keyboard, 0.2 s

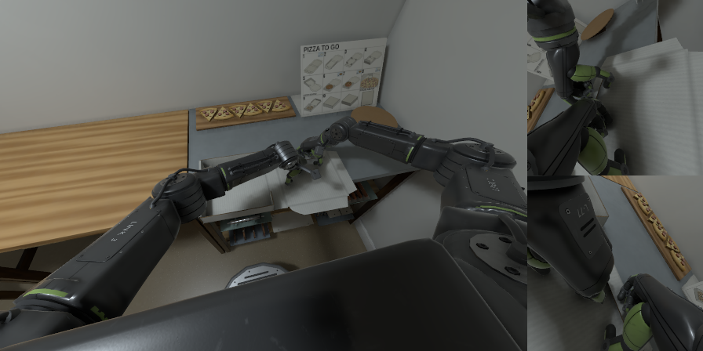R 189 604 473, 13 98 -12, -72 18 67, 27, tips 16 15 107, 17 72 105, 6 44 74, -10 40 66, -22 39 60. L 123 611 394, -7 99 -10, -61 -12 -78, 29, tips 16 -16 107, 16 -76 106, 6 -44 74, -10 -40 66, -21 -39 60. Base. Head -13 56. Camera 1432, 0 83 55, 100 0 0

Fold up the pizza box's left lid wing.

R> f1 index 0 2 2 L> z8 index -1 -1 -1
